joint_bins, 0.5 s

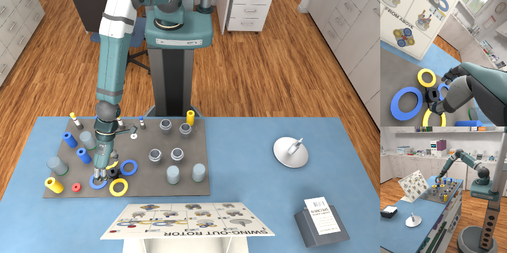R joints 19 56 87 0 0, 688 -205 69, 0 0 -100, 94 -33 0, 62, tips 15 8 125, 21 86 125, 4 86 125. Torso joints 748. Base. Camera 1039 51 862, -56 5 -83, 2 100 4

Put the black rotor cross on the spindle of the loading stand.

128 128 128 128 128 133 128 128 128 128 127 128 128 127 128 128 128 128 128
